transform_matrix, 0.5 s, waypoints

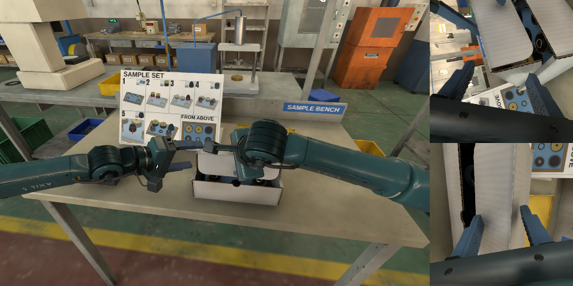R 524 4 139, 62 22 -75, 71 25 66, 53. L 523 122 147, 61 -73 -32, 4 42 -91, 74. Base. Head 7 36. Camera 116 11 487, 81 10 -58, 12 -99 0
right matrix: -0.328 0.710 0.623 0.524 0.945 0.247 0.216 0.004 -0.001 0.660 -0.752 0.139; gripper: 0.053
left matrix: -0.793 0.036 0.608 0.523 -0.539 0.423 -0.728 0.122 -0.284 -0.905 -0.316 0.147; gripper: 0.074
base: 0.000 0.000 0.000
head: 0.122 0.621

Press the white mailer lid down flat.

right matrix: -0.329 0.706 0.627 0.524 0.944 0.248 0.217 0.004 -0.002 0.663 -0.748 0.125
left matrix: -0.794 0.036 0.607 0.519 -0.539 0.422 -0.729 0.128 -0.283 -0.906 -0.316 0.150
